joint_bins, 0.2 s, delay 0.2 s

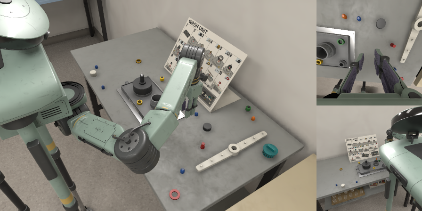R joints 78 106 -70 109 -68 102 30, 630 -143 137, 0 1 -100, 12 -99 -1, 28. Torso joints 616. Base. Camera 189 -690 824, 36 63 -69, 87 -50 0

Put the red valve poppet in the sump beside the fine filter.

133 120 119 117 116 126 108 60 128 128 128 128
